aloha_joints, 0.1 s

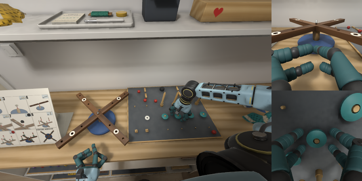R joints 45 88 -74 110 78 -64 -1, 358 -423 27, -1 0 -100, 91 42 0, 46, tips 18 -31 131, 19 31 131, -19 31 131, -19 -31 131. L joints -47 5 -19 118 -11 15 90, 360 73 79, 94 -35 -4, -35 -94 0, 0, tips 1 0 132, 19 -13 105, -19 -13 106, -19 13 105. Torso joints 723. Base. Head -24 46. Camera 125 -35 625, 64 -28 -72, -41 -91 0
[-0.814, 0.093, -0.331, 2.067, -0.194, 0.264, 1.578, 0.00, 0.001, 0.000, 0.132, 0.019, -0.013, 0.105, -0.019, -0.013, 0.106, -0.019, 0.013, 0.105, 0.786, 1.531, -1.294, 1.913, 1.362, -1.111, -0.011, 0.41, 0.018, -0.031, 0.131, 0.019, 0.031, 0.131, -0.019, 0.031, 0.131, -0.019, -0.031, 0.131, 0.723, 0.000, 0.000, 0.000, -0.420, 0.799]

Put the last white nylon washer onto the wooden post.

[-0.814, 0.093, -0.331, 2.067, -0.194, 0.265, 1.578, 0.00, 0.001, -0.001, 0.132, 0.019, -0.013, 0.105, -0.019, -0.013, 0.106, -0.019, 0.013, 0.106, 0.779, 1.526, -1.299, 1.904, 1.356, -1.099, -0.012, 0.42, 0.018, -0.031, 0.131, 0.019, 0.032, 0.131, -0.019, 0.031, 0.131, -0.019, -0.031, 0.131, 0.723, 0.000, 0.000, 0.000, -0.419, 0.799]
